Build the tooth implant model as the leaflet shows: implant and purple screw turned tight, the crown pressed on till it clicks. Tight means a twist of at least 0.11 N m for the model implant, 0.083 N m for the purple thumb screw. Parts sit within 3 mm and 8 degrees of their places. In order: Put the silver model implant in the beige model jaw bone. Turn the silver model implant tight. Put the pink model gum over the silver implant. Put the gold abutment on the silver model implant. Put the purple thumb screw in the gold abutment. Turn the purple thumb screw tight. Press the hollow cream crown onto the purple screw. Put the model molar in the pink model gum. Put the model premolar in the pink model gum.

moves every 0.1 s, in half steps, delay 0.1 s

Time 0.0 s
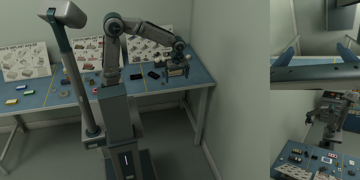C538 R544692508500600500402500480110e465594497

hold
B498500497
B494500490
B489500480
B483500469
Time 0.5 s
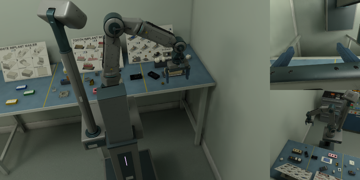C538 R545692505500600500402500482110e465594496

B477501460
R501500496 B472501451
B468502444
B464502438
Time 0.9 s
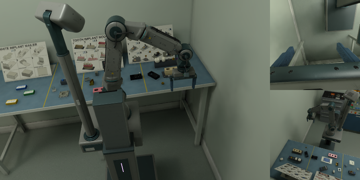C538 R550692482500600500400500495110e469594485

B461503432
B458503428
B456503424
B454503423
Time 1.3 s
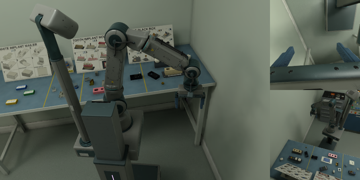C538 R551692443500600500401500516110e472594465

B453504420
B453504420
B455504423
B456503427
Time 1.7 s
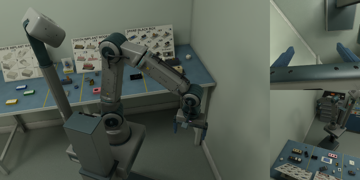C538 R542692399500600500408500540110e471594439

B458503430
B461503434
B465503439
B469502448
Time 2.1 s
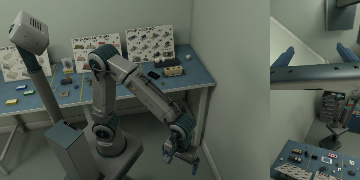C538 R525692364500600500419500558110e464594418

B473502456
B478501464
B484501472
R502500504 B489501482
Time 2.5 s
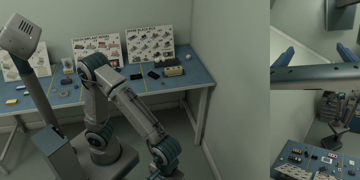C538 R511692345500600500427500568110e457594404

B495501490
B503501497
B512501498
B523501496
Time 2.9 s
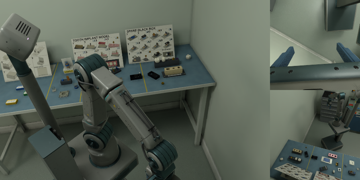C538 R509692343500600500428500570110e455594402

B533500492
B543500490
B551500490
B557500492
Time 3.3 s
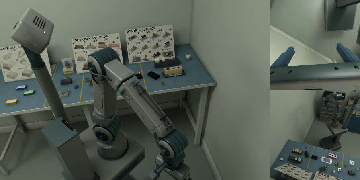C538 R520692354500600500429500570110e465594411

B562499490
B565499490
B567499492
B566499493
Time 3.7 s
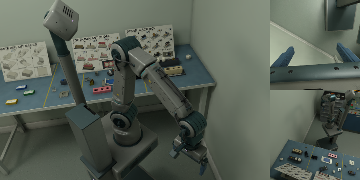C538 R538692372500600500430500571110e483594430

B564499492
B560499493
B555499495
B547499496
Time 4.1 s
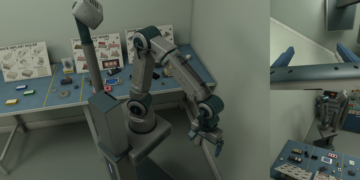C538 R557692390500600500431500573110e503594449

B538499497
B529499499
B519499500
hold
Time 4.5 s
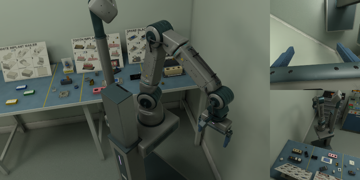C538 R568692400500600500432500573110e516594461

B503499507
B504499515
B508499526
R505500504 B511500537
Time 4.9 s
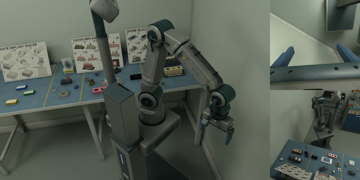C538 R570692403500600500430500572110e518594463

B515500546
B518500554
B521500561
R500500503 B523501569
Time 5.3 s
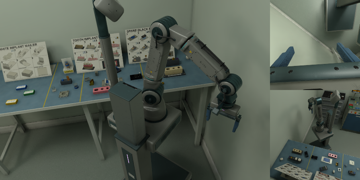C538 R583692419500600500421500561110e522594471

B524501575
B525501580
B527502582
B528502585
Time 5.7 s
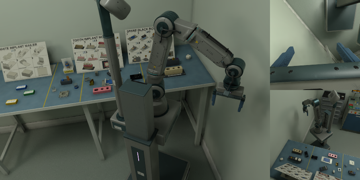C538 R597692448500600500410500543110e526594485

B527502585
B527502582
B526502579
B525502575
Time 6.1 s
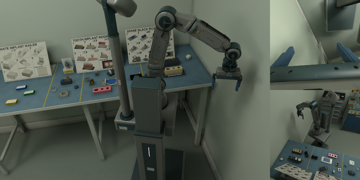C538 R605692483500600500402500520110e528594502

B523502570
B520502562
B518501553
B515501543
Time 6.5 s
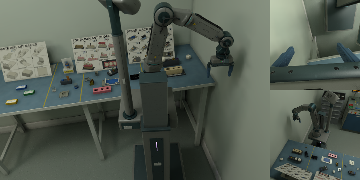C538 R605692513500600500400500500110e526594516

B512501534
B508501524
R500500497 B505501513
R501500496
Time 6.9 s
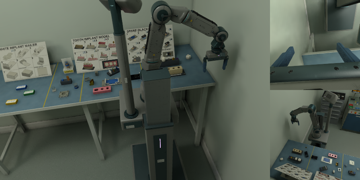C538 R603692527500600500400500490110e523594523

hold
hold
hold
hold
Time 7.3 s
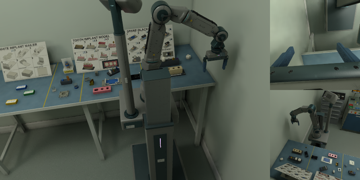C538 R603692526500600500400500490110e523594524

R495500513500498500460 B500500500
R485500532500496500460
R470500561500492500460
R459500585500486500464
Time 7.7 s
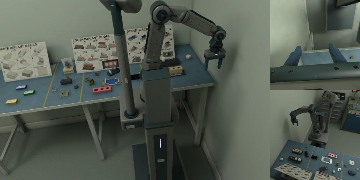C538 R601692531500600500401500488070e522594524

R452500604500476500500
R447500613500468500500
R445500617500462500500
R443500618500456500500
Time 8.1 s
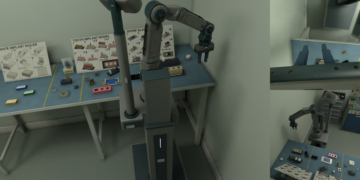C538 R590692554500600499405500469034e517593524

R445500619502452501500
R446500618502450501500
R446500618500452500500
R446498618500452500500
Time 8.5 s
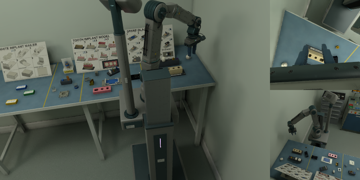C538 R578692581500600499422500437034e516594528

R446498618502450501500
R446500618502450501500
R446500618500452500500
R445500619500452500500
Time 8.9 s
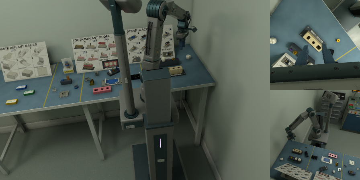C538 R566692607500600499451500413034e519596538

R445500619502450501500
R446504615502452501500
R451522609501456498500
R455546597500460500500
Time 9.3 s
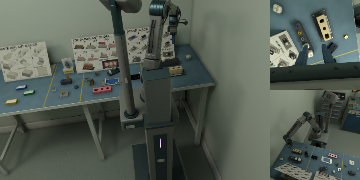C538 R554693632500600499486499401034e522601553

R465582574502466501500
R479608550502474501500
R490614525503484500500
R497606510501490498500
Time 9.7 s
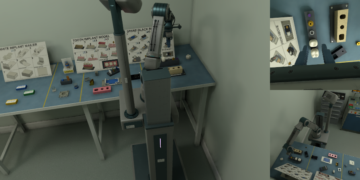C538 R547712647500600499509499400034e526610570

R500590500
R503576500
R501554498
R501532498
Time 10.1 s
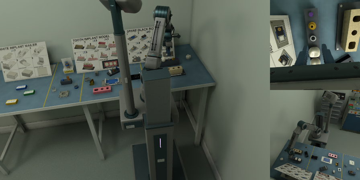C538 R546731647500600499512499401034e529617578

R500512500
R500502500
hold
hold
R511504506502500501500
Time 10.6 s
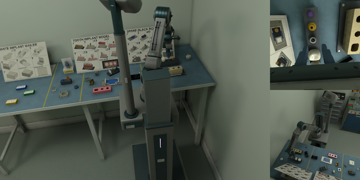C538 R546733647500600500512500401034e530619580

R517512511
R514524508
R503532502
R500530500500502500500
